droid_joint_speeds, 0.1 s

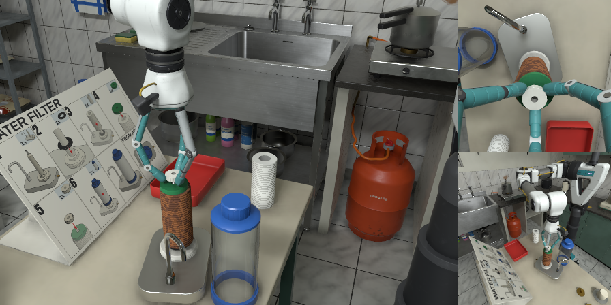R joints 88 10 -95 78 -92 85 -79, 511 98 205, 1 0 -100, 84 -55 1, 23, tips 0 -17 198, 14 10 199, -16 10 199. Torso joints 520. Camera 229 685 618, 25 -83 -49, -96 -29 0

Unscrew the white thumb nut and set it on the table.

[0.00, 0.00, 0.00, 0.01, 0.00, 0.00, -1.28, 0.95, 0.000, 0.000, 0.000, 0.000, 0.000, 0.000, 0.000, 0.000, 0.000, 0.000]
